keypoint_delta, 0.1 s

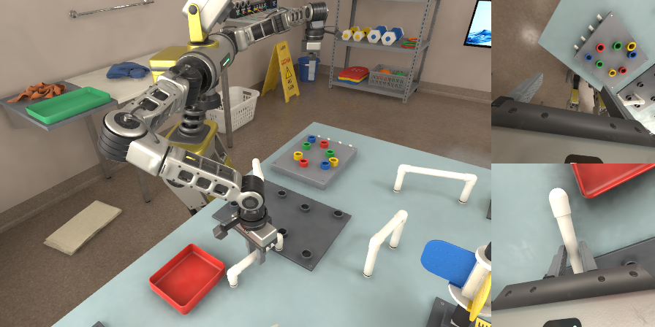R -2 651 556, 4 100 3, -65 0 76, 26. L 234 403 1218, 0 100 0, -20 0 -98, 110. Base. Camera 690, -2 55 83, 100 4 0

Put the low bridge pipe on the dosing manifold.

R500500500483500520516500481 B500500500
